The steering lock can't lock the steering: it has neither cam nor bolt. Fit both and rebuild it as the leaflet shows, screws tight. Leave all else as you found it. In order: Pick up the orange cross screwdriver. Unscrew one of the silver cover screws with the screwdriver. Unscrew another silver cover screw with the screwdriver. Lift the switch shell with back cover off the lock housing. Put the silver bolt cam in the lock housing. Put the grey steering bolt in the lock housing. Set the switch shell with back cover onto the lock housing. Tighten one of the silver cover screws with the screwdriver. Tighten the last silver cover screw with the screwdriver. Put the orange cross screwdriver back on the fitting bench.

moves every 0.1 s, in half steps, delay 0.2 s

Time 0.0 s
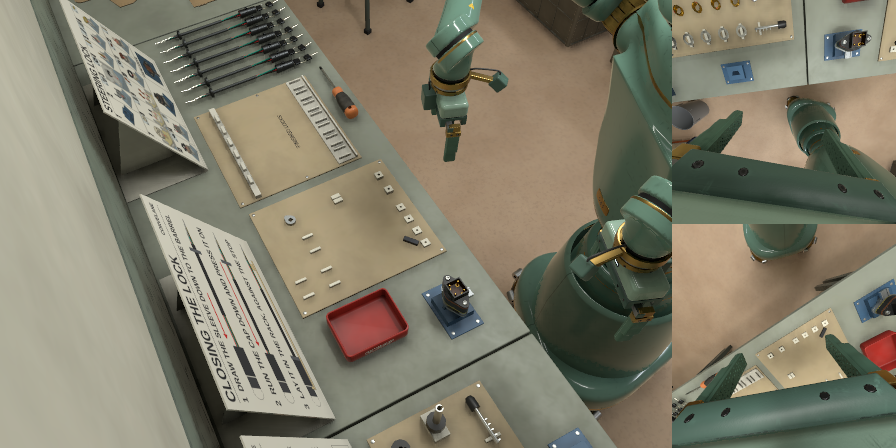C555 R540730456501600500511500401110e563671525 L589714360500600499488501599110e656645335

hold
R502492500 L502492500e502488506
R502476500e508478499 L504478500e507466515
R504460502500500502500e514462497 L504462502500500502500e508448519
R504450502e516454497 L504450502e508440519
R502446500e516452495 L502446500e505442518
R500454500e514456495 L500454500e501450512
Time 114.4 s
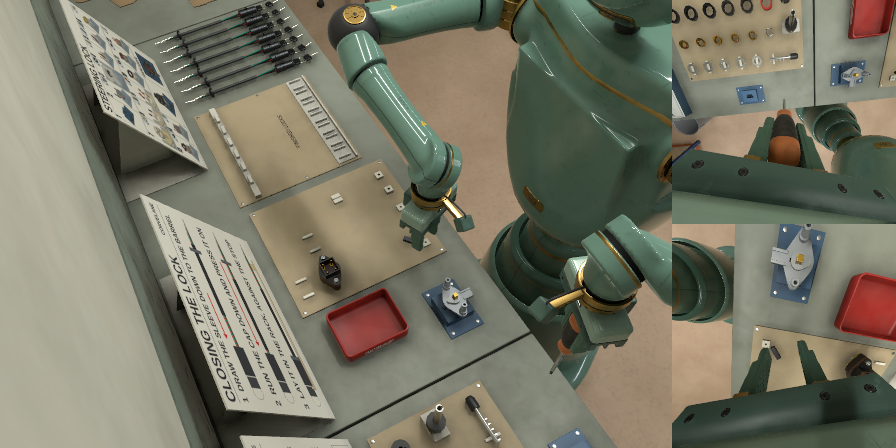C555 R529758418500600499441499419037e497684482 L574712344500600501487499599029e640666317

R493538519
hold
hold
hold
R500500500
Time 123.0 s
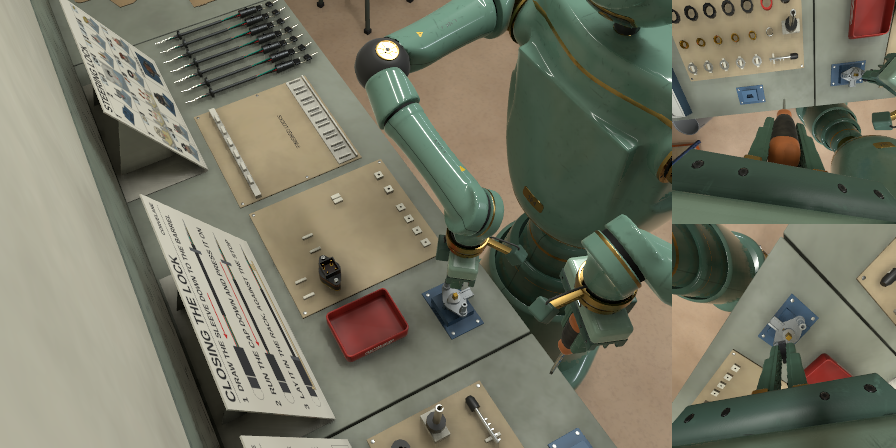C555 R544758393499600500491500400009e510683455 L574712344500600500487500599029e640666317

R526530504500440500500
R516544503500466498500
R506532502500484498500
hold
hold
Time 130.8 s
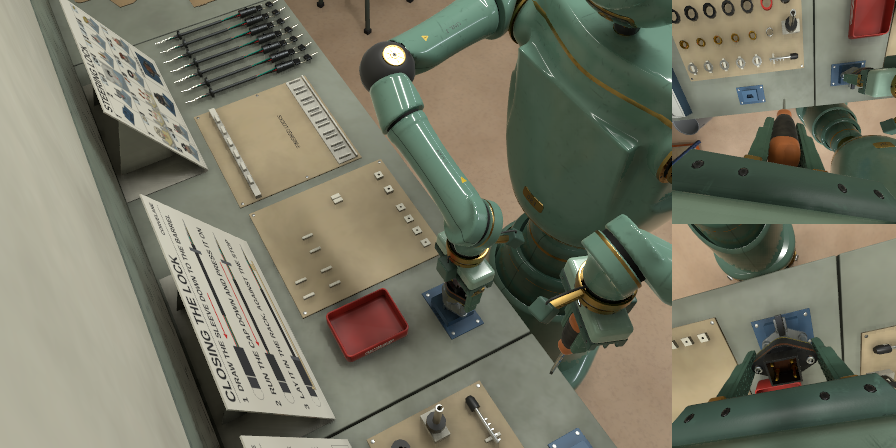C555 R544763391500600500544500410074e512683452 L574712344500600500487500599029e640666317

hold
hold
hold
R500508502
R500516502
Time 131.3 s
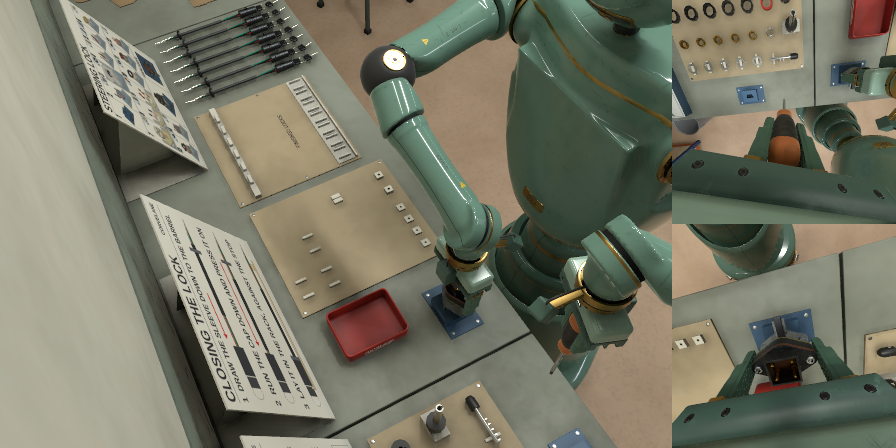C555 R544765390500600500544500410074e512685451 L574712344500600500487500599029e640666317

R502520500
R502518500
R500510502
R500502502
hold
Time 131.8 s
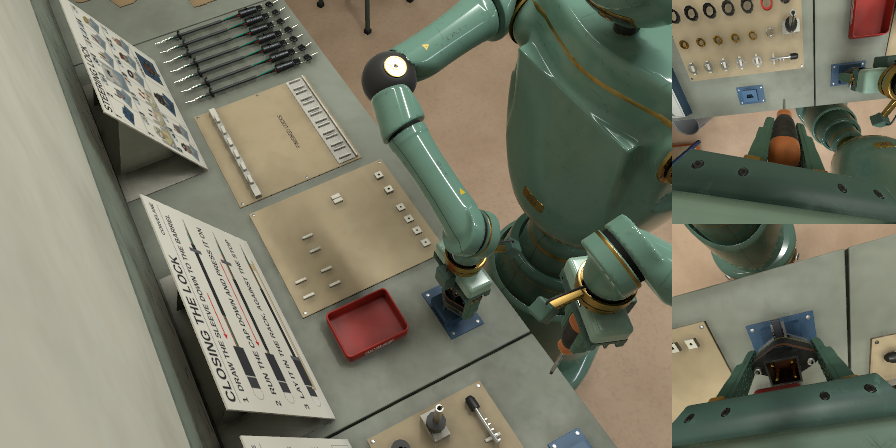C555 R544770390500600500544500410074e512687451 L573712344500600500487500599029e640666317

hold
R500500502500500500521
hold
hold
hold
R502482500
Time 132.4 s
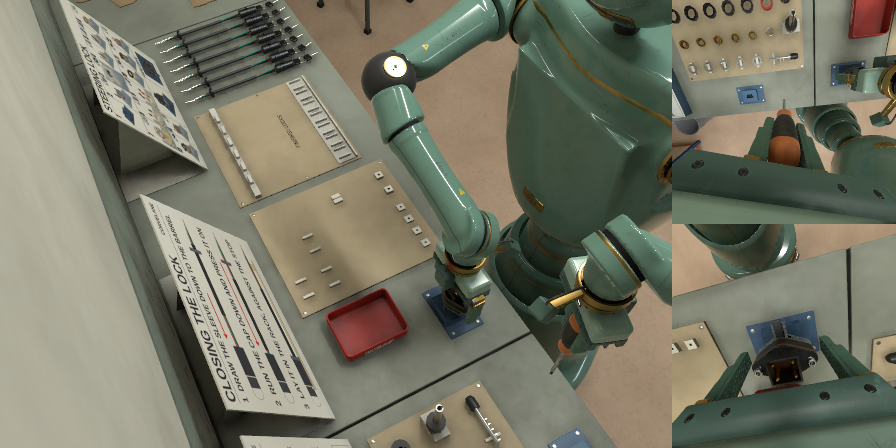C555 R543770391500600500545500410095e512688451 L574712344500600500487500599029e640666317

R502454500
R498428504502506498500
R497410512505514492500
R493418533508532475500
R486444555511556457500
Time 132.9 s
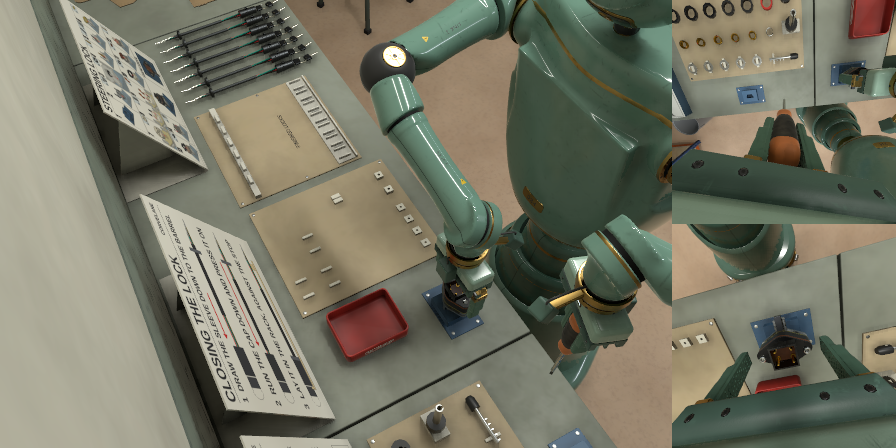C555 R543761391500600500543500410095e511682452 L574712344500600500487500599029e640666317

R480464570509572443500
R478470572503578436500
R477472568495578436500 L493498513498498498500
R475472562485578437500 L481500532498492500500
R471470561475578440500 L461502557500482500500
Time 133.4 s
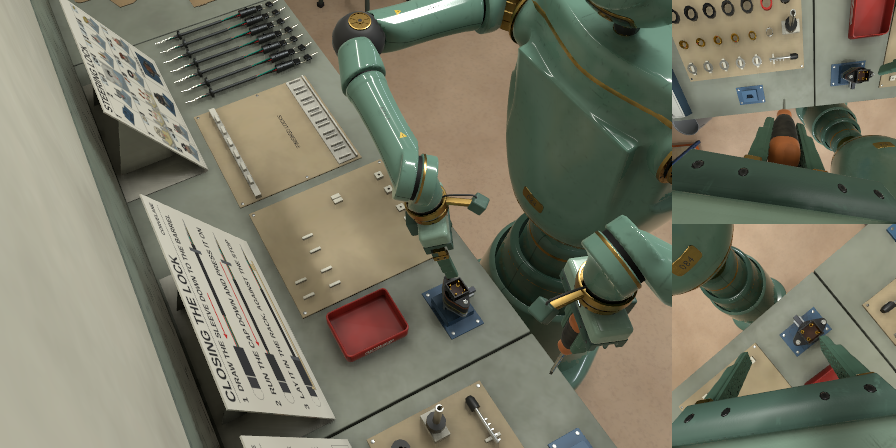C555 R539746404540592496493499400095e498686477 L573713344500600501487499599029e640666317

R467468561467578444500 L443504583500474500500
R465468557464574453500 L432504598500468500500
R464470551463568461500 L426504604502466502500
R471476540468554473500 L428508604502466502500
R480484526477536484500 L430514598500468502500
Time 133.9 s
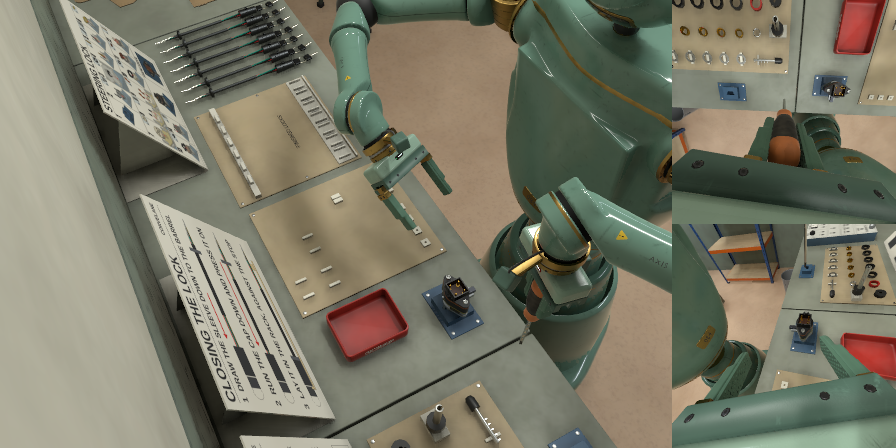C555 R531737420557556440428499430095e502705526 L561713361501600499468501595029e620655321

R489492513485520491500 L446524577500476502500
L470540545502486502500
L489538517
L500520502
L502504500
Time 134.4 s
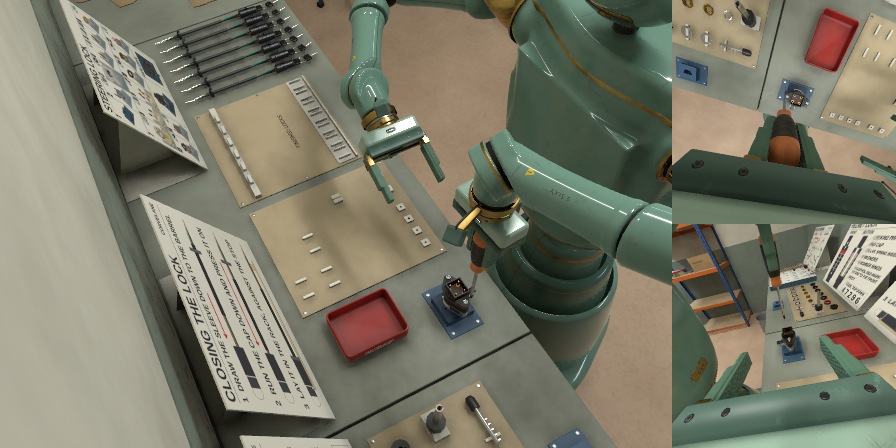C555 R525733426542535416411499455095e513708544 L546719383501600499446502584029e594648333

hold
R500500502
L500500500500494502500
L500500500500484502500
L500502500500480502500
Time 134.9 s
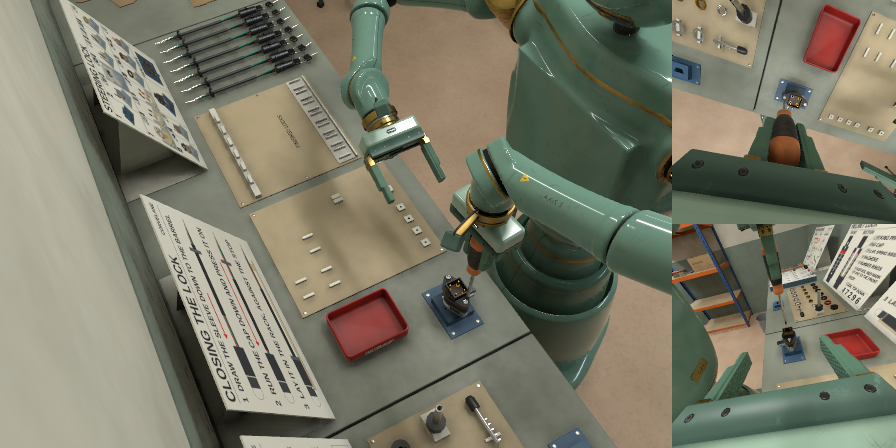C555 R526733426543535416411500455095e513708544 L545722383501600500446501584029e593649333

L498502500500478500500
L498502500500484500500
L500500500500492500500
hold
hold
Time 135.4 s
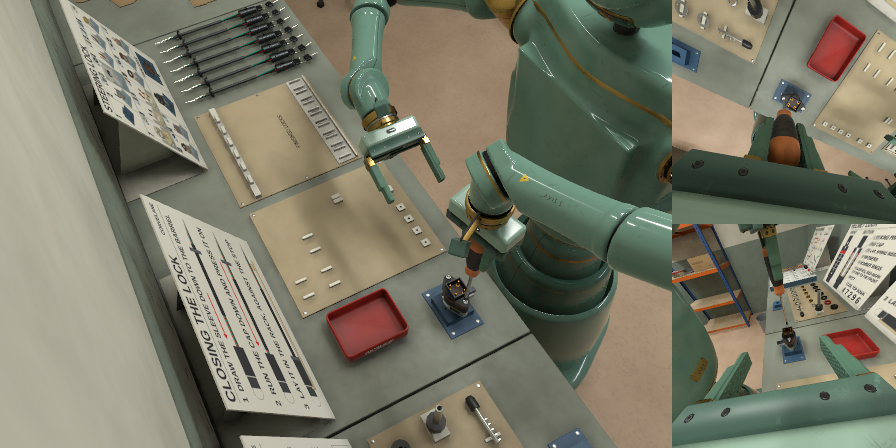C555 R525733426542535416411500455095e513708544 L545723383500600500433500574029e593648333

L502498500
L504498500502498500500
L504502500
L502506502
L500510502
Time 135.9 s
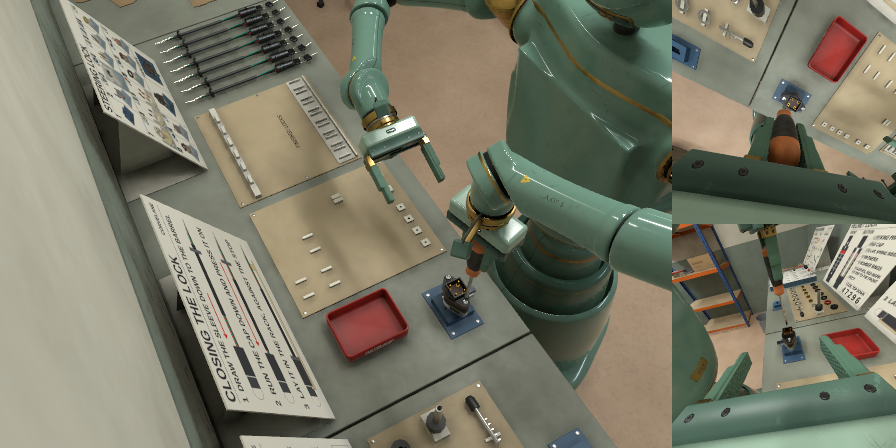C555 R525733426542535416411500455095e513708544 L545723383500600501432499573029e593648333

L500510500500510500500
L502506502500550500500
L500506502500594500500
L500504502502614500500
R500498500 L500504500502618500500
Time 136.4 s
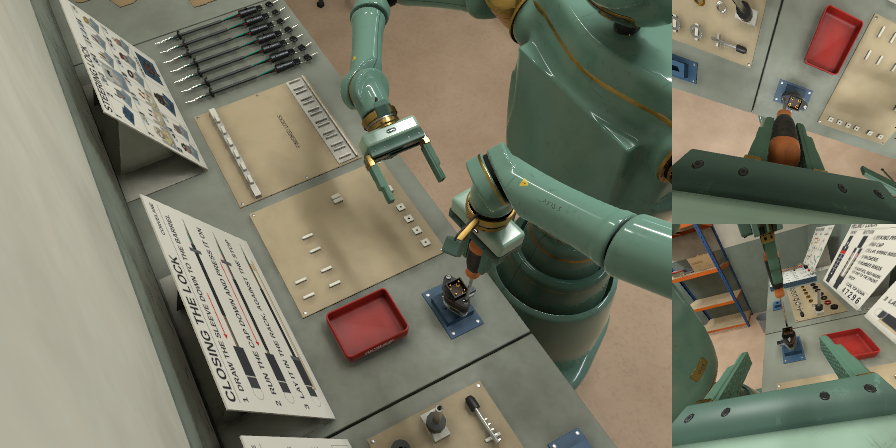C555 R526733426542535416411500455095e513708544 L545725383500600500452500588029e592650332

L502504502502620502500
L502504502502620502500
L500504502502618500500
L500504502502618500500
L502502502502618502500
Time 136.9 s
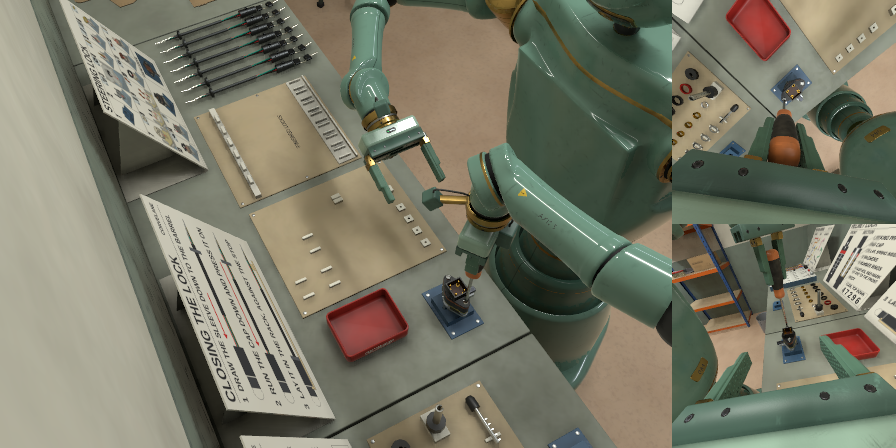C555 R525733426542535416411500455095e513708544 L545725383500600500557500582029e591662328

L502502502502620502500
L502502502502620500500
L500502502502620500500
L502502502502618502500
L502502502502618502500
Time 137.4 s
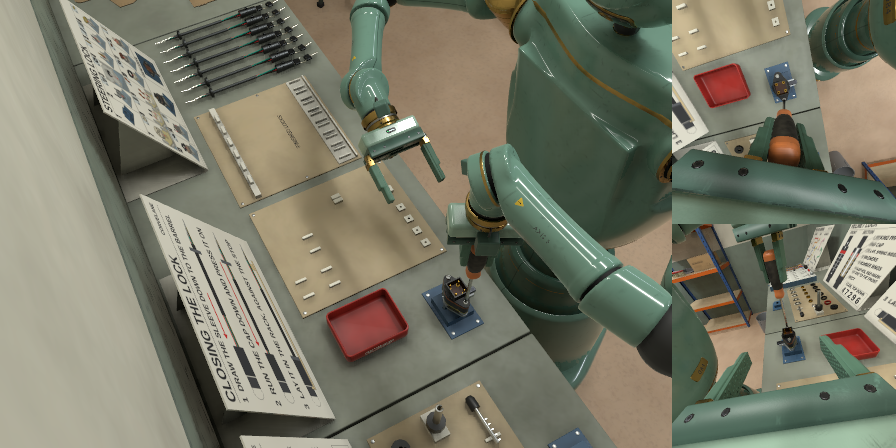C555 R525733426542535416411500455095e513708544 L545725383500600500599500486029e589672326

L502502502502618502500e494552500
L500502502502620502500
L502502502502620502500
L502502502502618502500
L502502502502618500500
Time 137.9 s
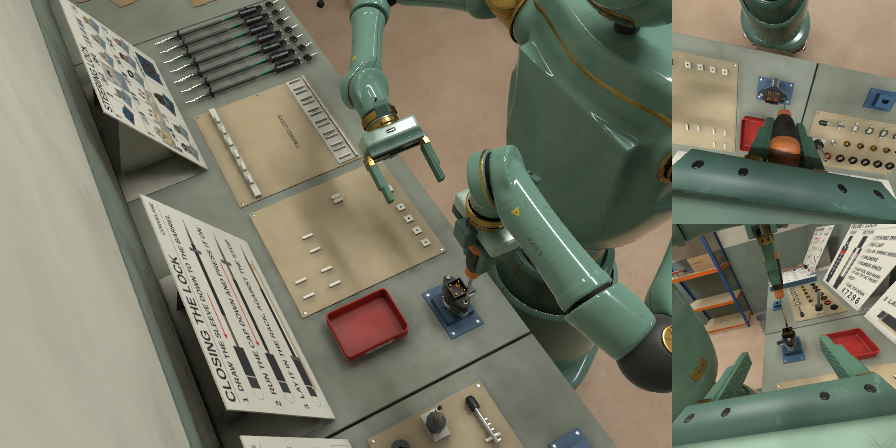C555 R525733426542535416411500455095e513708544 L545725383500600500532500405029e587684326

L500500502502612500500
L500494502502570500500
L502486502502518500500
L502486502502456500500
L500494500500408500500
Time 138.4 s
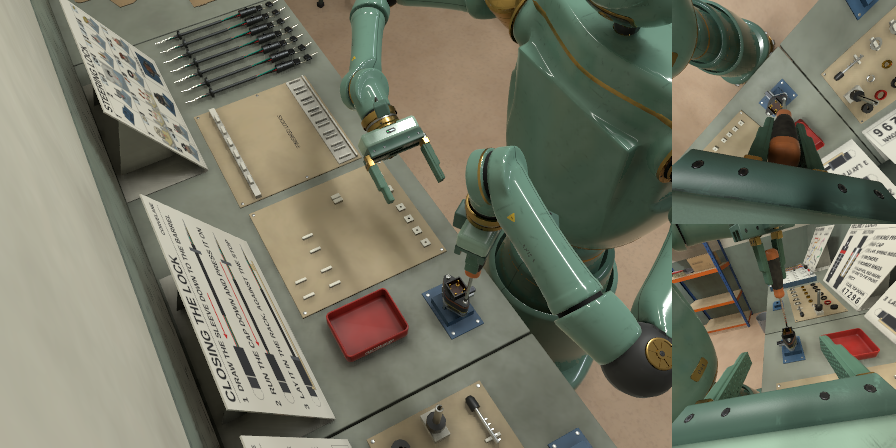C555 R525733426543535416411500455095e513708544 L545724383500600500449500414029e585692328

L500498500500388500500
L500498500500384500500
L500498500500384498500
L500498500500386498500
L500498500500386500500
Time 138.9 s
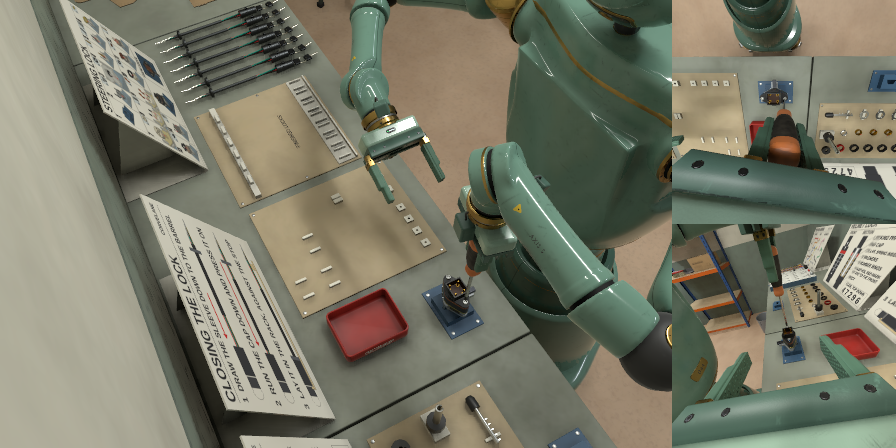C555 R525733426543535416411500455095e513708544 L545723383500600500535500406029e587682326

L500498500500384500500
L500498500500384498500
L502498500500384498500e506466503
L502498500500384500500
L500498500500384500500
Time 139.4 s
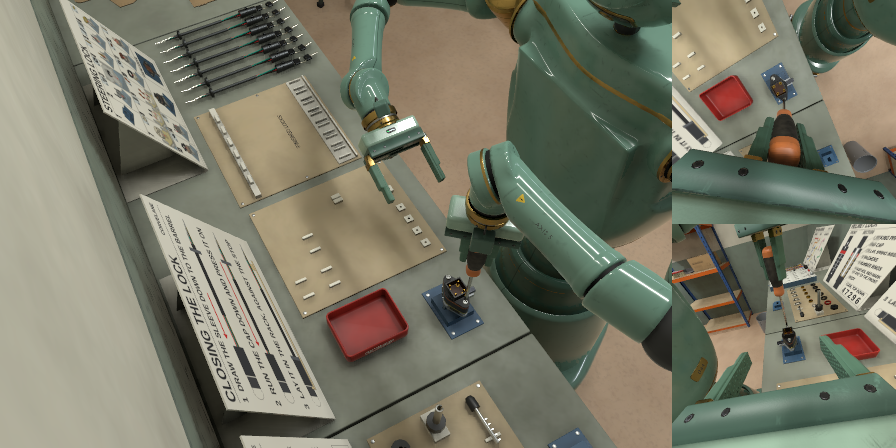C555 R525733426543535416411500455095e513708544 L545723383500600500599500487029e589670326

L500498500500384498500e506466505
L500498500500386498500
L500498500500386498500
L502498498500384500500
L502498498500384500500
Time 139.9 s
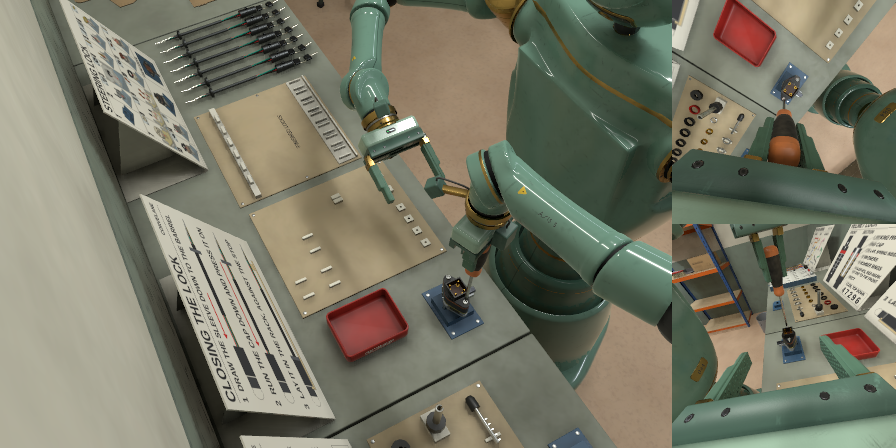C555 R525733426543535416411500455095e513708544 L545723383500600500558500582029e591661328

L502498500500386500500
L502498500500384500500
L502498500500384498500
L502498500500386498500
L502498500500392500500
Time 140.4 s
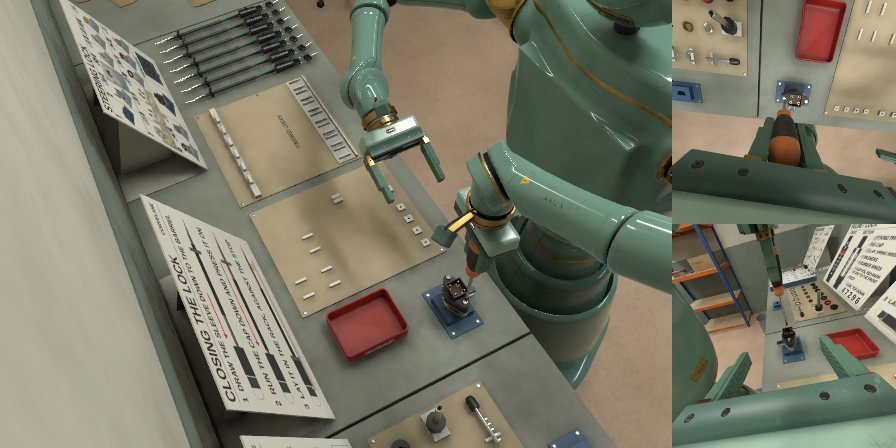C555 R525733426543535416411500455095e513708544 L545723383500600500454500589029e593649333

L500498500500432500500
L500498500500476500500
hold
hold
L502502500
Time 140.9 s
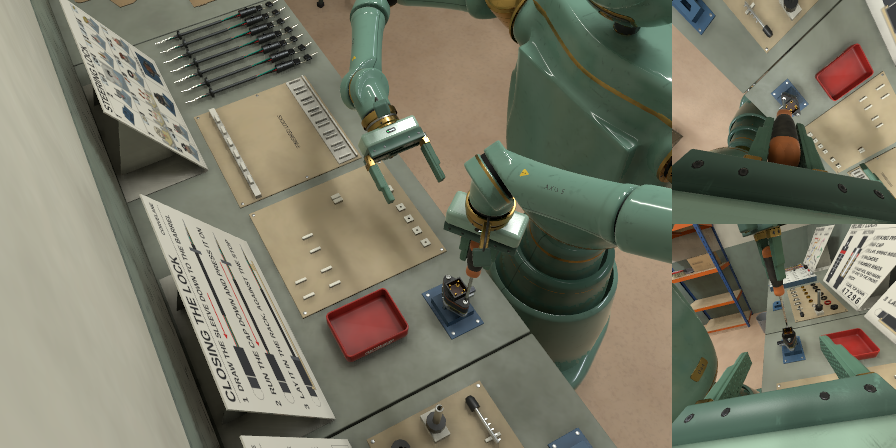C555 R525733426543535416411500455095e513708544 L545723383500600500410500545029e594641338

L502506500500502500500
L502510500
L500510500500508500500
L500506502498548502500
L500504502498592502500
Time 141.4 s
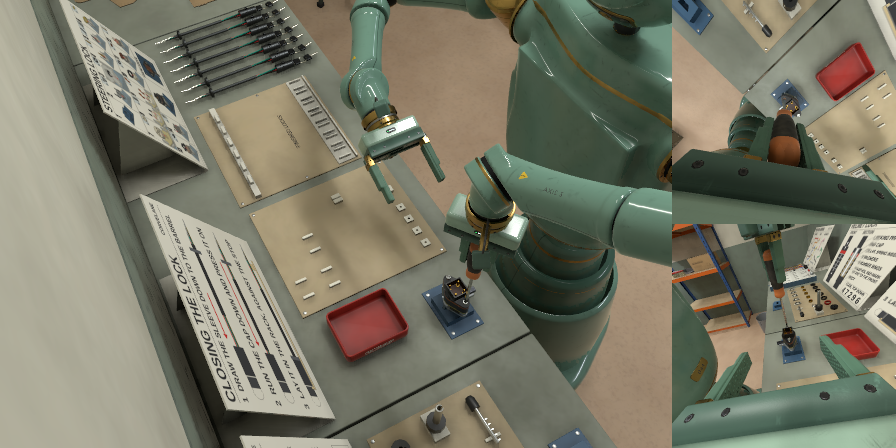C555 R525733426542535416411500455095e513708544 L545725383500600501411500546029e593641338

L500504500500614500500
L500504500502618500500
L500504502502616500500
L500504502500616502500
L500504502500618502500
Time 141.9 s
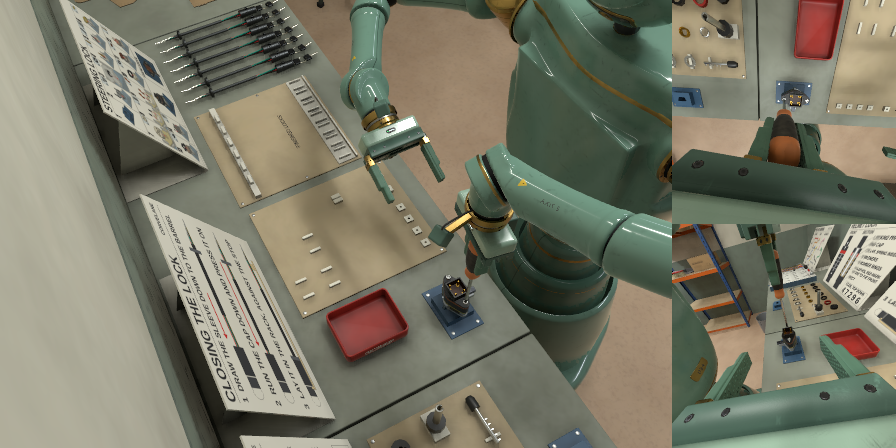C555 R525733426542535416411500455095e513708544 L545725383500600500479500598029e592650333

L500504502502618500500
L500504502502616500500
L500504502502616500500
L502504502502618502500
L502504502502618502500
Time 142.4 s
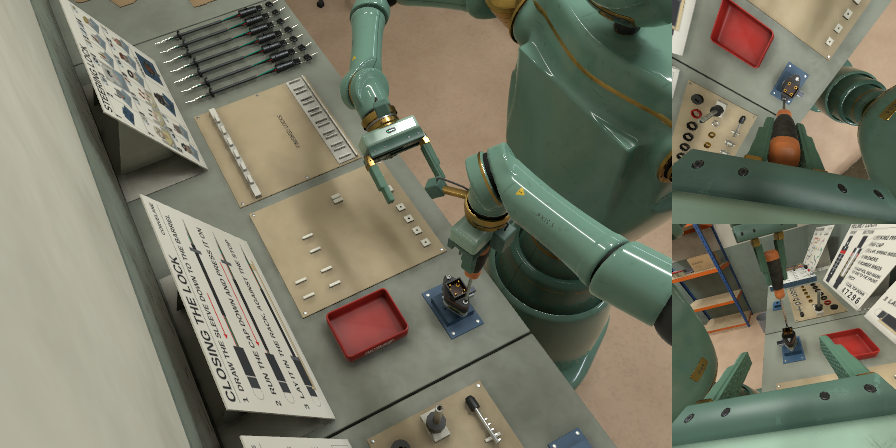C555 R525733426542535416411500455095e513708544 L545725383500600499577500564029e590661329

L502504502502618502500
L500504502502616500500
L500504502502616500500
L502504502502618502500e494556497
L502504502502618502500
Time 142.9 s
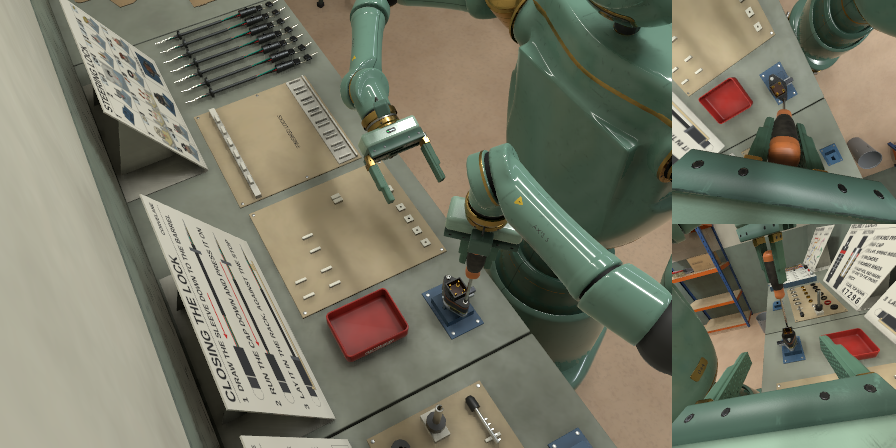C555 R525733426542535416411500455095e513708544 L545725383500600499592499462029e588672326

L502504502502618502500
L502504502502618500500
L502504502502618500500
L502504500502618500500
L502502500502608500500e497552506
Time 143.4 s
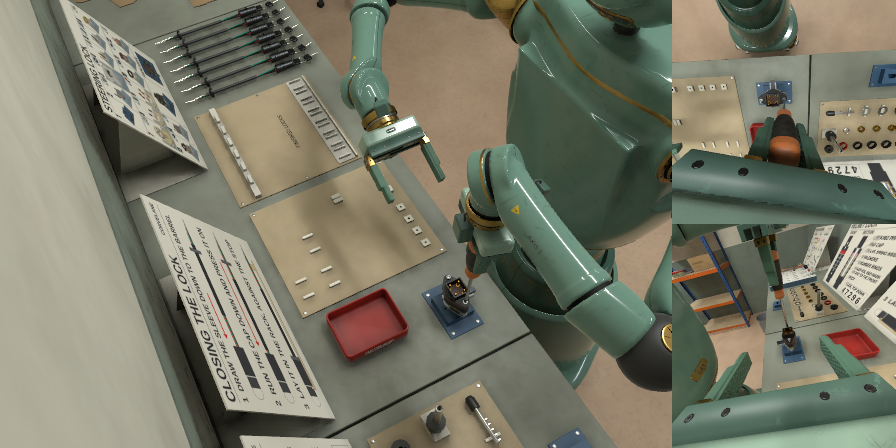C555 R525733426542535416411500455095e513708544 L545725383500600499508499400029e586683326

L502494502502568500500
L502486502502518500500
L500488502502458500500
L500494500500410500500
L500498500500388500500
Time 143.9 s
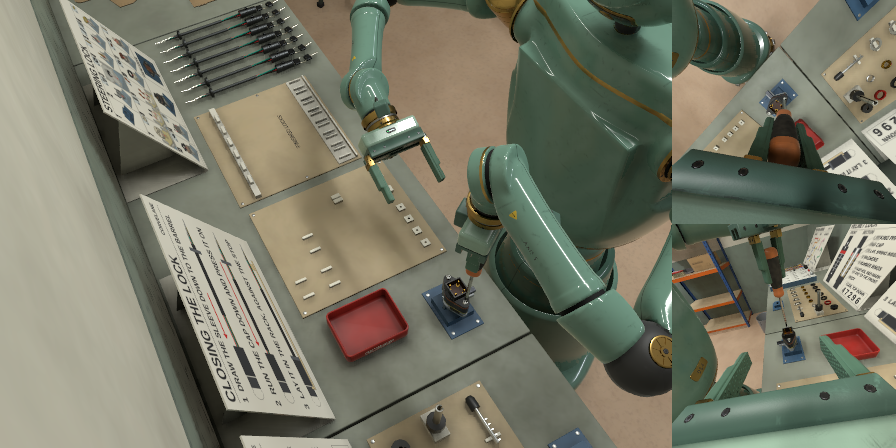C555 R525733426543535416411500455095e513708544 L545724383500600500454500411029e585691327

L500498502500386500500
L500498502500386500500
L500498500500384500500
L500498500500384500500e506466500
L500498500500384500500
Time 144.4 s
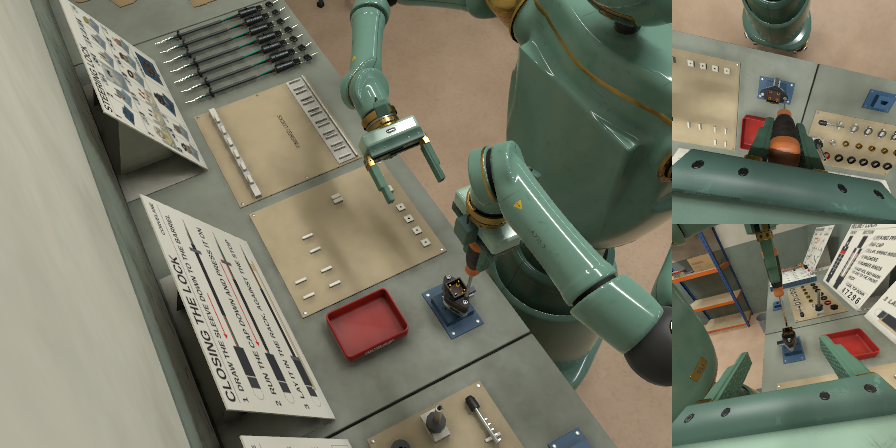C555 R525733426543535416411500455095e513708544 L545723384500600500553500415029e587679326

L500498500500386498500
L500498500500384498500
L500498500500384500500
L500498498500384500500
L502498498500384500500
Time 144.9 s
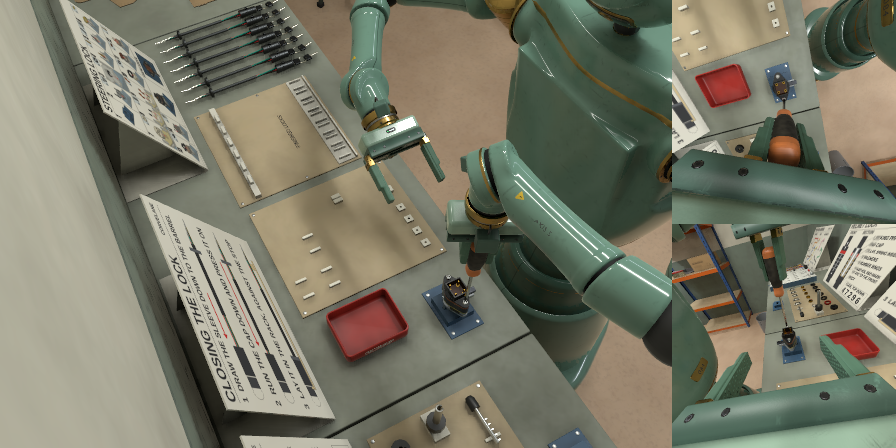C555 R525733426542535416411500455095e513708544 L545724384500600500600500508029e589668327

L502498498500384500500
L500498500500386500500
L500498500500386500500
L502498498500384500500
L502498498500384500500
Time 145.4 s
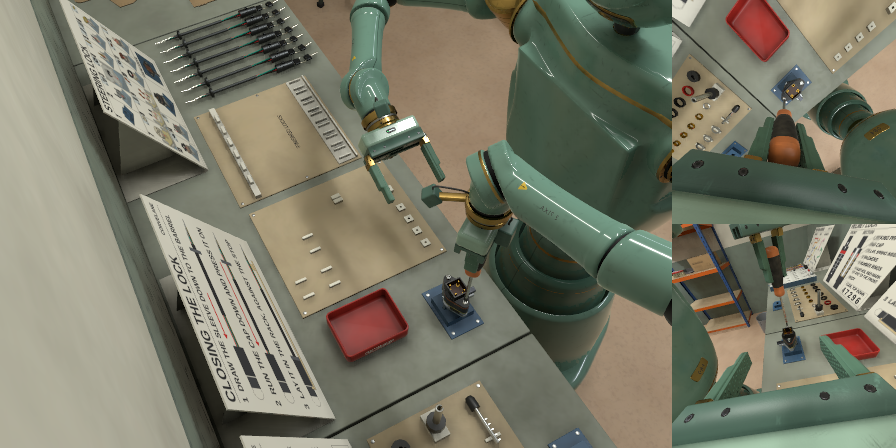C555 R525733426543535416411500455095e513708544 L545723383500600500539500592029e591656330

L502498500502384500500
L502498500500384500500
L502498500500384500500
L502498500500392500500
L502498500500432500500
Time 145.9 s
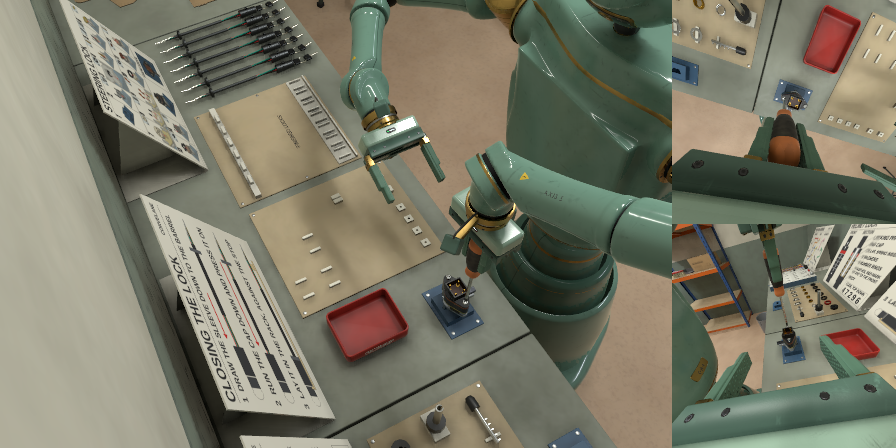C555 R525733426543535416411500455095e513708544 L545723383500600500437500577029e593645335

hold
hold
hold
L500502500500500500500
L500506500500498500500
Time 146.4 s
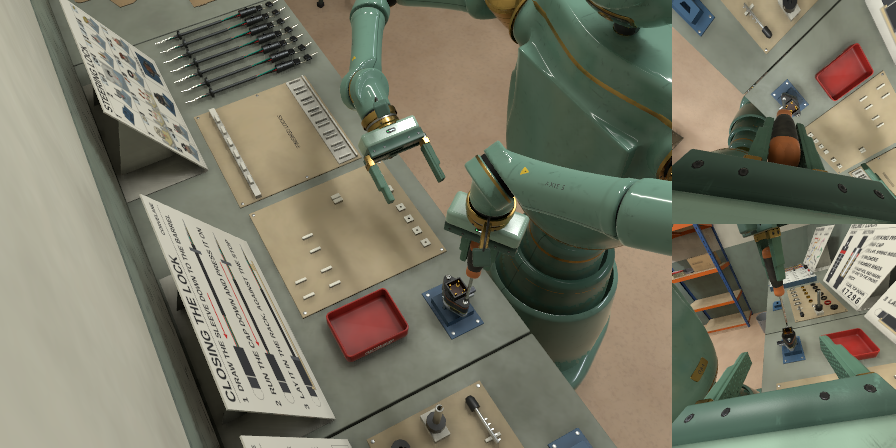C555 R525733426543535416411500455095e513708544 L545723383500600500411500546029e594639340

L500510500
L502510502500508500500
L502506500500548500500
L500506500500592500500
L500506500500612500500
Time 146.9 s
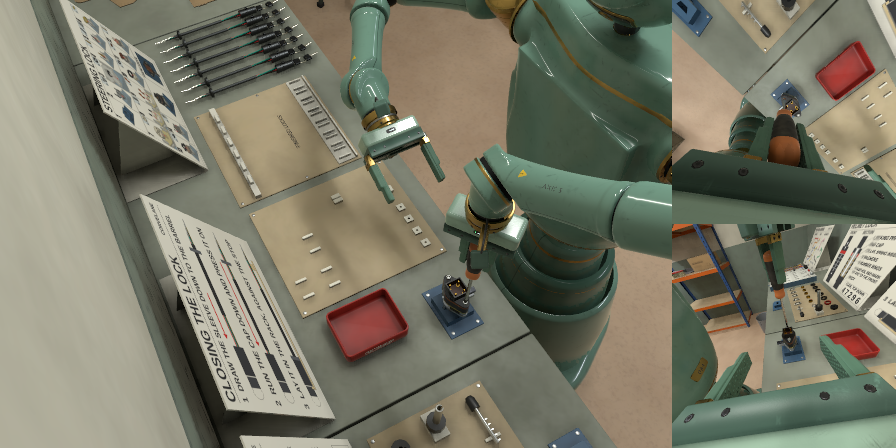C555 R525733426542535416411500455095e513708544 L545725383500600500414500551029e593640339

L500504502500616502500
L500504502502618502500
L500504502502618500500
L500504502500618500500
L500504502500616500500
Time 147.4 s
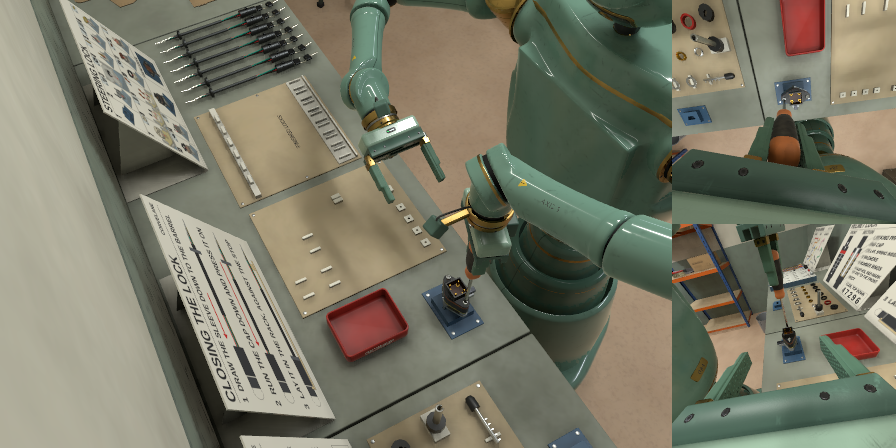C555 R525733426542535416411500455095e513708544 L545725383500600500500500600029e592651332

L500504502502618500500
L500504502502618500500
L502504502502618502500
L502504502502616502500
L502504502502616502500
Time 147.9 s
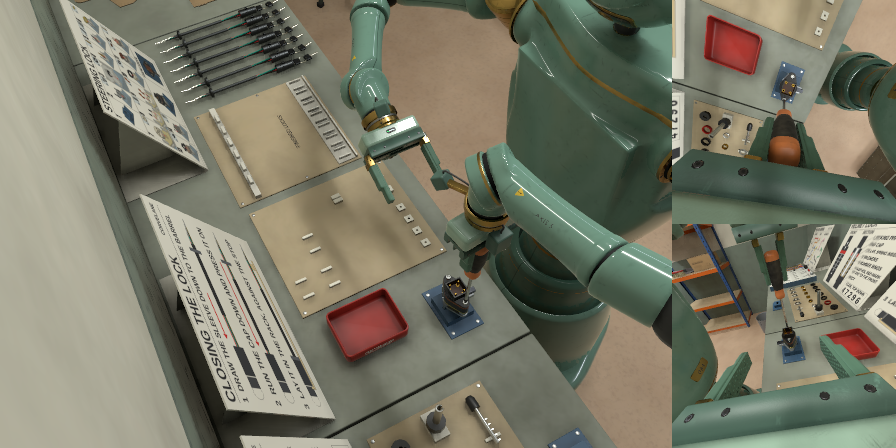C555 R525733426542535416411500455095e513708544 L545725383500600499589500546029e590662328

L500504502502618500500
L500504502502618500500
L502504502502618502500
L502504502502618502500
L502504502502618502500
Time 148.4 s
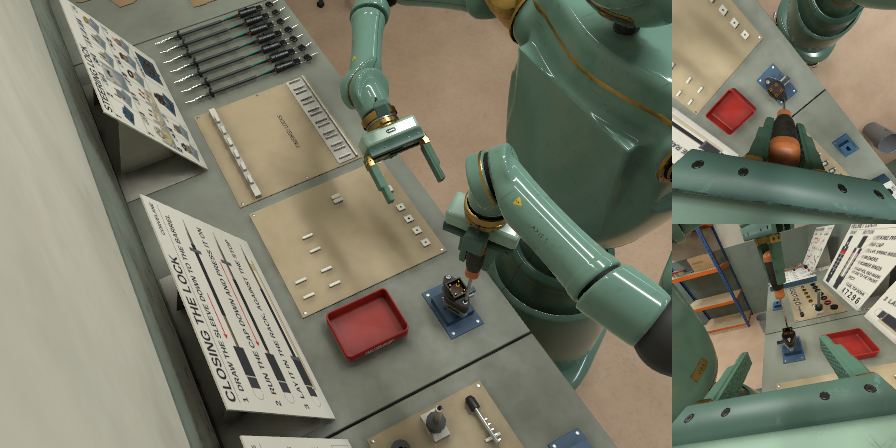C555 R525733426542535416411500455095e513708544 L545725383500600499582499443029e588673326

L502504502502618500500e494554500
L502504502502618500500
L502504502502618500500
L502502500502608502500
L500494500504570500500
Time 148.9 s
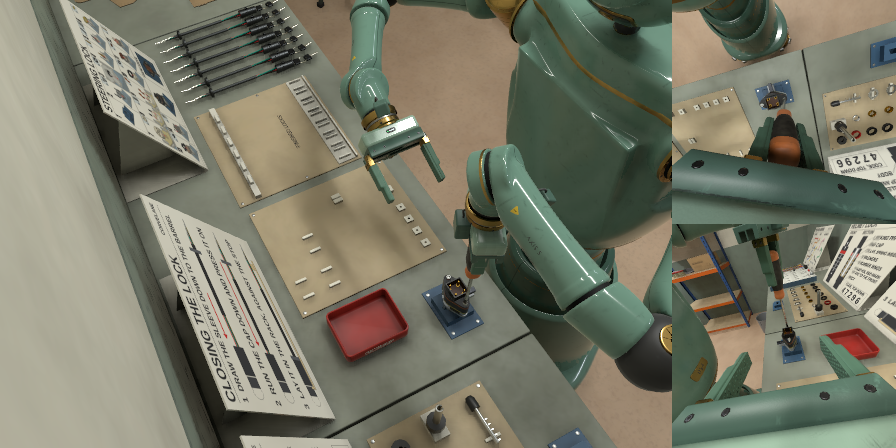C555 R525733426542535416411500455095e513708544 L545725383500600499488499401029e586684326

L500486502502518500500
L500488502500456500500
L502494502500408500500e506468496
L500498500500388500500
L500498500500386500500
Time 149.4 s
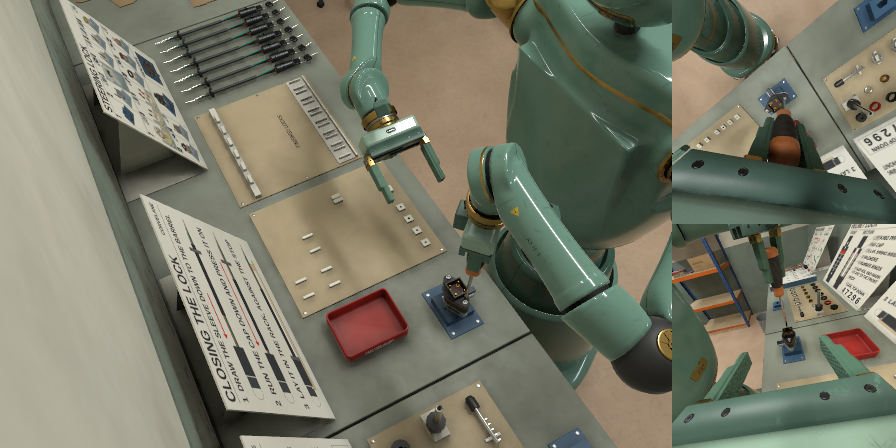C555 R525733426543535416411500455095e513708544 L545724383500600500471500404029e586686327

L500498500500384500500
L500498502500384500500
L500498500500384500500
L500498500500386500500
L500498500502386498500
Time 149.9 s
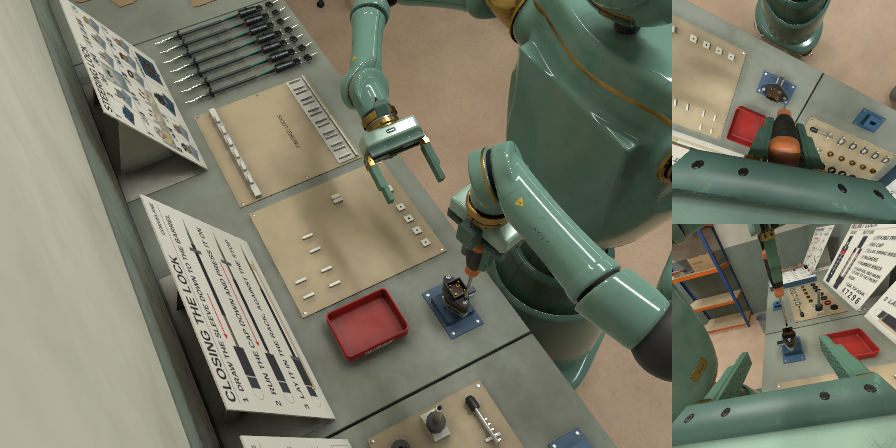C555 R525733426542535416411500455095e513708544 L545724383500600500571500430029e588675326

L500498500502384498500
L500498500500384500500
L500498498498384500500
L502498500500386498500
L502498500500386498500
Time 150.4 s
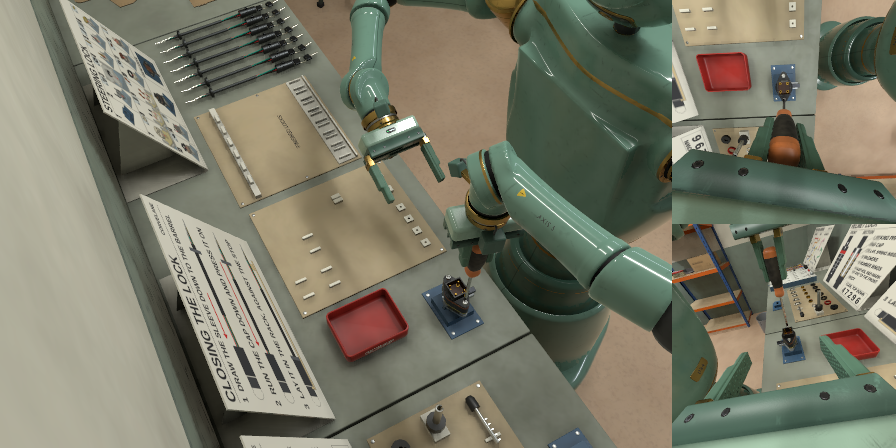C555 R525733426543535416411500455095e513708544 L545724383500600500595500530029e590663328

L500498498500384500500
L500498498500384500500
L502498498500384500500
L502498500500384500500
L502500500500384500500
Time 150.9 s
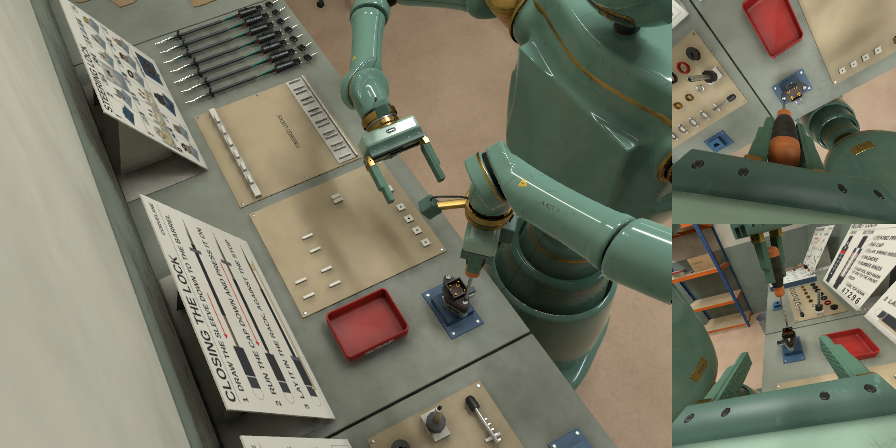C555 R525733426543535416411500455095e513708544 L545724383500600500518500598029e592652332

L502498500500384500500
L502498500500384500500
L502498500500394500500e503478516
L502498500500434500500
L502498498500476500500
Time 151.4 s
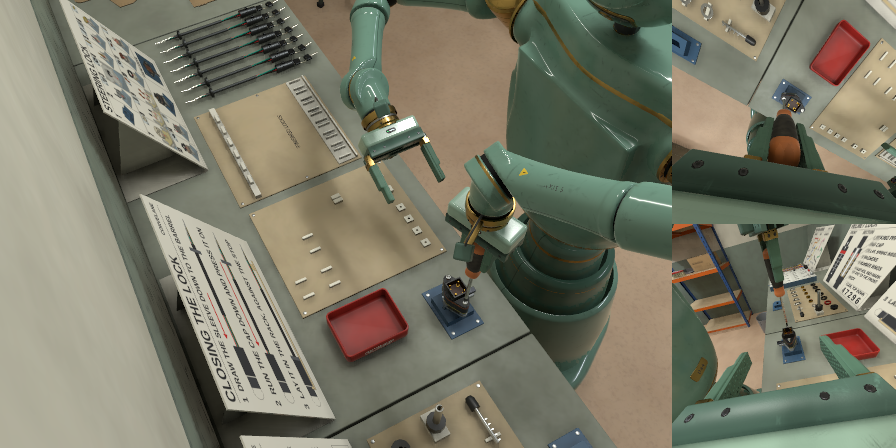C555 R525733426543535416411500455095e513708544 L545724383500600500421500561029e594640339

hold
hold
L500502502
L500506502
L502508500
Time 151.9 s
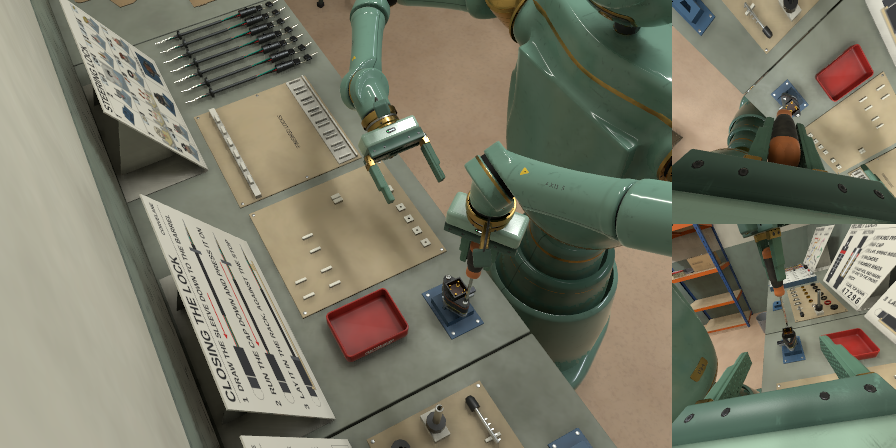C555 R525733426542535416411500455095e513708544 L545724383500600500411500545029e594639339

L502510500500508500500
L502508502500548500500
L500504502500592500500
L500504500500614500500
L500504500502618500500
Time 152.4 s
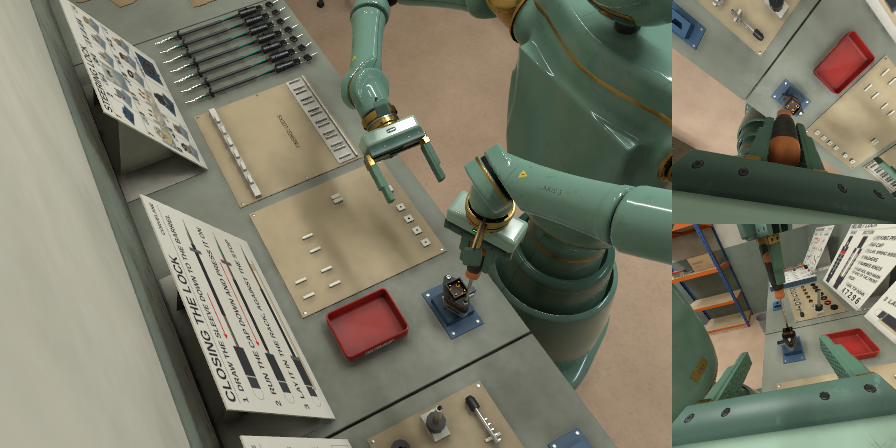C555 R525733426542535416411500455095e513708544 L545725383500600500424500565029e593641338

L500504502502618500500
L500504502500616500500
L500504502500618500500
L500504502502618500500
L500504502502618500500
